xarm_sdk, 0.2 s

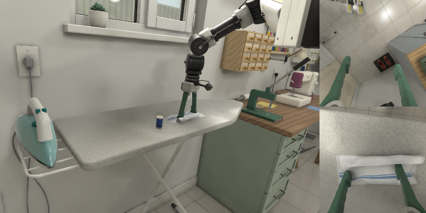R 332 -716 892, 0 0 -100, 49 87 0, 124. L 507 402 1149, 0 0 -100, 0 100 0, 124. Camera 405 236 1222, 7 -95 -31, -99 -10 9
right.set_servo_cartesian([332.3, -716.2, 892.4, -180.0, 0.1, 150.4])
right.set_gripper_position(850)
left.set_servo_cartesian([507.1, 402.5, 1149.1, -179.9, 0.0, -180.0])
left.set_gripper_position(850)

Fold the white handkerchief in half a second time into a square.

right.set_servo_cartesian([329.2, -716.5, 886.4, -180.0, 0.1, 156.7])
left.set_servo_cartesian([507.5, 401.1, 1149.4, -180.0, 0.0, -180.0])
